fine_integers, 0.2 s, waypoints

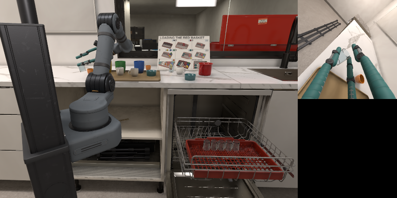R 186 523 815, -76 56 -33, -23 24 94, 43. Base. Camera -113 -624 958, 55 77 -33, 81 -58 0
18580,52284,81514,9356,-19859,-13756,4315,0,0,0

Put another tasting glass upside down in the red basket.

19917,52009,82049,9867,-22423,-11096,406,1,0,-4
